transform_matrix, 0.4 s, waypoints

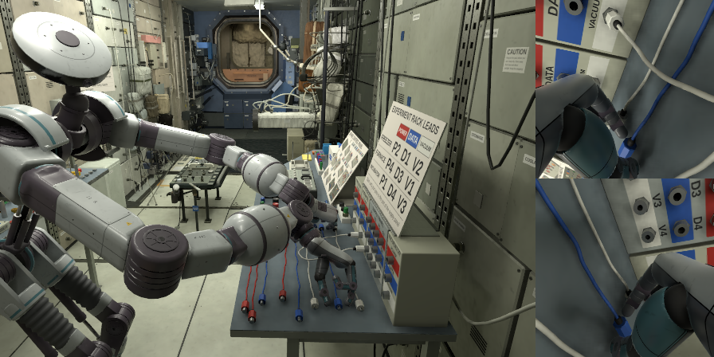R 891 -191 19, 1 -64 -77, 100 1 1, 18, tips 21 31 153, 23 85 154, 9 54 93. L 888 259 19, -2 64 -77, -100 -3 0, 18, tips 21 -31 153, 23 -84 155, 9 -54 92. Base. Camera 746 -1047 653, -5 95 -32, 100 5 -1
right matrix: -0.004 1.000 0.013 0.891 0.767 0.012 -0.641 -0.191 -0.642 0.007 -0.767 0.019; gripper: 0.018; thumb: 0.021 0.031 0.153; index: 0.023 0.085 0.154; middle: 0.009 0.054 0.093
left matrix: 0.022 -1.000 -0.018 0.888 -0.769 -0.028 0.639 0.259 -0.639 0.000 -0.769 0.019; gripper: 0.018; thumb: 0.021 -0.031 0.153; index: 0.023 -0.084 0.155; middle: 0.009 -0.054 0.092
base: 0.000 0.000 0.000

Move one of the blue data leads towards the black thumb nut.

right matrix: -0.018 1.000 0.010 0.891 0.763 0.021 -0.646 -0.192 -0.646 -0.004 -0.763 0.018; gripper: 0.010; thumb: 0.021 0.037 0.153; index: 0.024 0.077 0.155; middle: 0.009 0.054 0.092
left matrix: 0.019 -1.000 -0.021 0.888 -0.768 -0.028 0.639 0.260 -0.640 0.004 -0.769 0.017; gripper: 0.008; thumb: 0.021 -0.039 0.153; index: 0.024 -0.079 0.155; middle: 0.009 -0.054 0.093
